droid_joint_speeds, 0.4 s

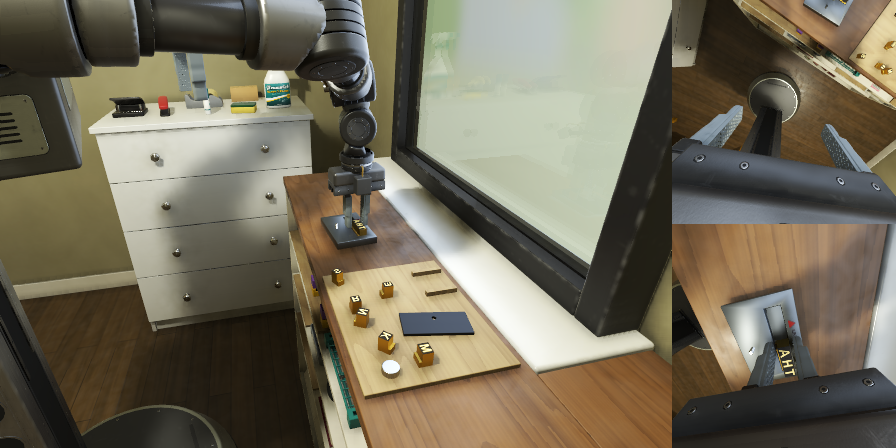R joints 88 7 -115 66 -66 8 74, 597 -117 32, 0 0 -100, 98 -21 0, 25. L joints 137 -5 -100 120 -51 32 -137, 315 -35 323, 0 0 -100, 0 -100 0, 110. Torso joints 802. Camera 172 -784 424, 44 78 -45, 87 -50 -2

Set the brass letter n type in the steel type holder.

[0.04, 0.01, 0.02, 0.04, -0.03, 0.01, 0.02, 0.78, 0.00, 0.00, 0.00, 0.00, 0.00, 0.00, 0.00, 0.00, 0.000]
